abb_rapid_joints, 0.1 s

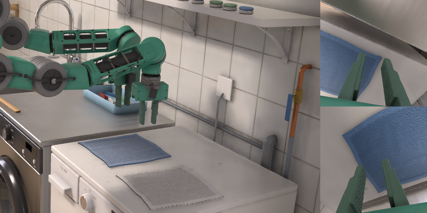R joints -4 5 59 38 134 129 60, 550 -198 101, 0 0 -100, -98 21 0, 30. L joints -23 26 52 16 141 116 85, 564 -9 106, 0 0 -100, 98 17 0, 30. Torso joints 364. Base. Camera -390 -1582 669, 56 78 -29, 82 -56 7
T_ROB_R: MoveAbsJ [-4.0,5.0,59.4,37.9,133.7,128.5,60.0], vmax, fine, tool0;
T_ROB_R: g_MoveTo 29.6;
T_ROB_L: MoveAbsJ [-23.5,26.3,52.2,16.0,141.2,116.3,84.6], vmax, fine, tool0;
T_ROB_L: g_MoveTo 29.7;
Set_torso [363.8];
Set_base [0.0,0.0,0.0];

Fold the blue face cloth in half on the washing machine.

T_ROB_R: MoveAbsJ [-6.1,12.1,54.8,33.1,136.6,124.6,55.1], vmax, fine, tool0;
T_ROB_L: MoveAbsJ [-23.6,31.4,47.1,13.5,143.1,112.7,77.1], vmax, fine, tool0;
Set_torso [362.9];
